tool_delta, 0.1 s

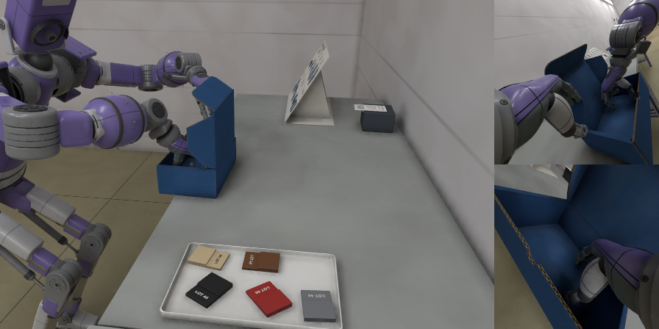R -142 503 1014, 0 100 0, 96 0 27, 60, tips 13 11 124, 23 85 125, 6 87 125, -10 41 65. L -110 371 1184, 24 87 -44, -43 50 75, 52, tips 15 -13 124, 24 -81 125, 6 -80 125, -10 -40 66. Base. Camera 1300, 0 41 91, 100 -1 0

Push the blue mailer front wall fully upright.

R499496519501500500501t501499501i500500500m500499501r500500499 L528521492491498494501t500500500i499500499m501498500r500500500
